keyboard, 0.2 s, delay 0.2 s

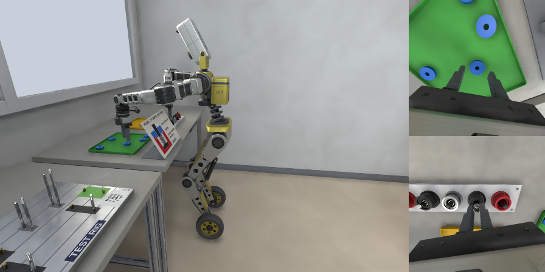R -239 374 1435, 0 100 0, 9 0 -100, 14. L -425 400 1080, 0 100 0, 60 0 -80, 52. Base. Camera 449, 0 34 94, 100 0 0

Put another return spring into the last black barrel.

R> f5 x3
